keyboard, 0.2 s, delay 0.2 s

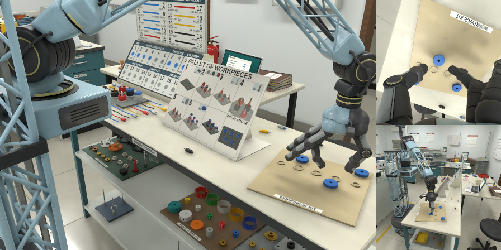R 410 480 806, -1 100 1, -94 -1 33, 49, tips 0 -37 176, 30 125 156, 0 35 178, -30 124 157. Base. Camera 566, 0 41 91, 100 1 0

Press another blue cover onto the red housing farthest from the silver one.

> f8 s1
